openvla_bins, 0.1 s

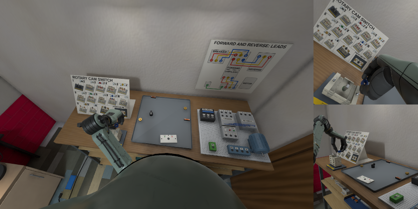R -253 122 784, 1 61 79, 18 -78 60, 19, tips 20 37 148, 28 74 149, 5 77 150, -16 71 146. Base. Camera 833, 0 -61 -79

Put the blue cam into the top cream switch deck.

120 131 127 128 128 128 9 128 128 128 128 128 128 128 128 128 128 128 128 128 128 128
